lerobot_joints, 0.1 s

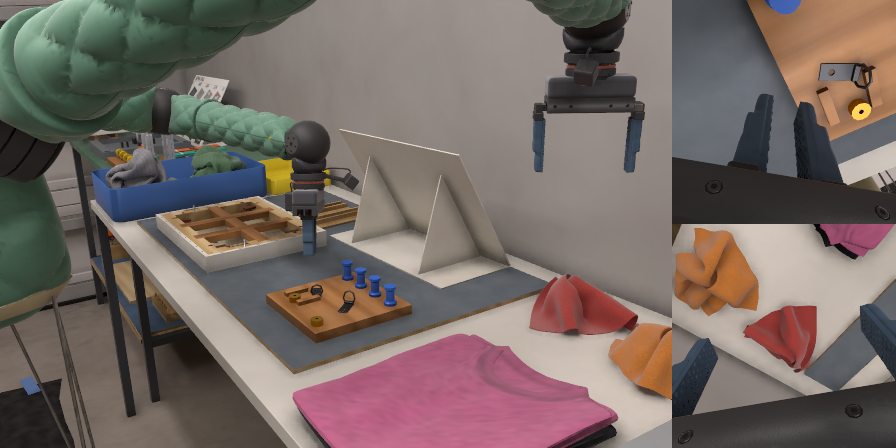R joints -33 116 26 96 110 -77 -22, 734 -625 321, 0 0 -100, -63 78 0, 110. L joints 78 22 -91 109 -96 82 40, 625 -118 95, -11 -10 -99, -72 -68 15, 18. Torso joints 688. Base. Camera -107 -1094 530, 60 74 -30, 76 -64 -4
{"right_j1.pos": -33.4, "right_j2.pos": 116.2, "right_j3.pos": 25.8, "right_j4.pos": 95.7, "right_j5.pos": 110.3, "right_j6.pos": -77.5, "right_j7.pos": -21.9, "right_grip.pos": 100, "left_j1.pos": 78.3, "left_j2.pos": 21.8, "left_j3.pos": -91.4, "left_j4.pos": 108.6, "left_j5.pos": -95.8, "left_j6.pos": 82.1, "left_j7.pos": 39.7, "left_grip.pos": 17, "t1.pos": 688.1, "forward.pos": 0.0, "left.pos": 0.0, "turn_left.pos": 0.0}

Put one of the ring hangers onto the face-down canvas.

{"right_j1.pos": -33.2, "right_j2.pos": 116.1, "right_j3.pos": 25.8, "right_j4.pos": 95.9, "right_j5.pos": 110.2, "right_j6.pos": -77.5, "right_j7.pos": -21.8, "right_grip.pos": 100, "left_j1.pos": 78.1, "left_j2.pos": 15.3, "left_j3.pos": -91.1, "left_j4.pos": 104.2, "left_j5.pos": -94.8, "left_j6.pos": 82.5, "left_j7.pos": 35.1, "left_grip.pos": 17, "t1.pos": 688.1, "forward.pos": 0.0, "left.pos": 0.0, "turn_left.pos": 0.0}
